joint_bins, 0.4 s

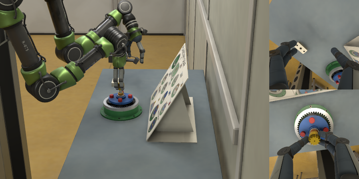R joints -44 10 107 27 -89 138, 389 138 125, 1 -3 -100, 3 -100 3, 21, tips 0 -20 145, 12 19 147, -12 17 146. L joints 46 5 117 44 -112 113, 399 448 143, 0 0 -100, 75 -67 0, 90, tips 0 54 146, 12 -53 147, -12 -53 147. Torso joints 668. Base. Camera 748 -1570 852, -16 91 -39, 99 16 -2

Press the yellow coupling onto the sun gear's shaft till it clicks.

128 127 125 128 131 126 12 128 128 128 128 128 128 128 128 128 128 128 128 128 128 128 183 128 128 128 128 128 128 128 128 128 128 128 128 128
